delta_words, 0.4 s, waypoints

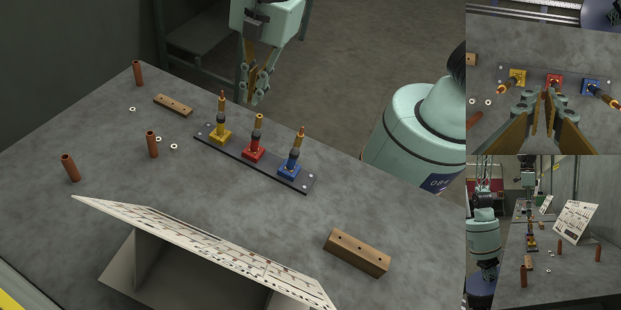R 79 490 606, -2 100 1, 85 2 -53, 7. Base. Camera 699, 5 76 65, 100 -6 0

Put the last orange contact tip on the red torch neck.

R right 21 down 10 near 20 tipnear 1 tipright 1 close 7 B500500500
